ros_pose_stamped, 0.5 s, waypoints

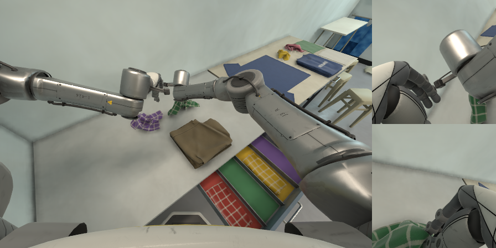R 825 22 955, 0 0 -100, 99 -15 0, 0, tips 17 42 135, 26 54 136, 7 55 135, -12 51 131. L 632 124 1139, 26 -1 -97, -96 4 -26, 41, tips 14 -22 134, 25 -79 136, 7 -79 135, -11 -80 132. Base. Head 0 52. Camera 133 2 1551, 62 0 -79, 0 -100 0
right_pose: {position: {x: 0.8251, y: 0.0222, z: 0.9547}, orientation: {x: 0.760, y: 0.650, z: 0.002, w: 0.001}}
right_gripper: {position: 0.0000}
right_thumb: {thumb_x: 0.0171, thumb_y: 0.0421, thumb_z: 0.1347}
right_index: {index_x: 0.0265, index_y: 0.0544, index_z: 0.1358}
right_middle: {middle_x: 0.0068, middle_y: 0.0547, middle_z: 0.1353}
right_ring: {ring_x: -0.0115, ring_y: 0.0511, ring_z: 0.1309}
left_pose: {position: {x: 0.6317, y: 0.1244, z: 1.1387}, orientation: {x: -0.687, y: 0.715, z: -0.096, w: 0.090}}
left_gripper: {position: 0.0410}
left_thumb: {thumb_x: 0.0138, thumb_y: -0.0218, thumb_z: 0.1342}
left_index: {index_x: 0.0248, index_y: -0.0789, index_z: 0.1355}
left_middle: {middle_x: 0.0066, middle_y: -0.0792, middle_z: 0.1350}
left_ring: {ring_x: -0.0112, ring_y: -0.0799, ring_z: 0.1317}
base: {forward: 0.0000, left: 0.0000, turn_left: 0.000}
head: {pan: -0.002, tilt: 0.900}

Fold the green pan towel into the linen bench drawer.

right_pose: {position: {x: 0.8250, y: 0.0222, z: 0.9545}, orientation: {x: 0.760, y: 0.650, z: 0.002, w: 0.001}}
right_thumb: {thumb_x: 0.0191, thumb_y: 0.0622, thumb_z: 0.1266}
right_index: {index_x: 0.0215, index_y: 0.0414, index_z: 0.1305}
right_middle: {middle_x: 0.0058, middle_y: 0.0495, middle_z: 0.1319}
right_ring: {ring_x: -0.0115, ring_y: 0.0519, ring_z: 0.1318}
left_pose: {position: {x: 0.6323, y: 0.1238, z: 1.1391}, orientation: {x: -0.687, y: 0.715, z: -0.096, w: 0.090}}
left_gripper: {position: 0.0405}
left_thumb: {thumb_x: 0.0137, thumb_y: -0.0219, thumb_z: 0.1342}
left_index: {index_x: 0.0247, index_y: -0.0788, index_z: 0.1355}
left_middle: {middle_x: 0.0065, middle_y: -0.0786, middle_z: 0.1355}
left_ring: {ring_x: -0.0113, ring_y: -0.0798, ring_z: 0.1317}
base: {forward: 0.0000, left: 0.0001, turn_left: 0.000}
